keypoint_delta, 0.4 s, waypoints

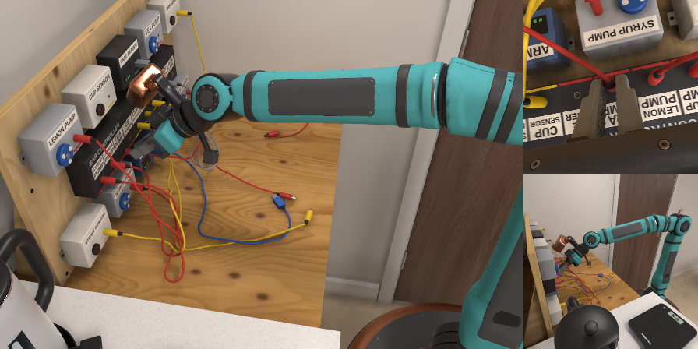R -247 584 768, -78 61 15, -18 0 -98, 12. Camera 738, -1 65 76, 100 1 0

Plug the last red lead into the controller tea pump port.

R495499500501502495503502505
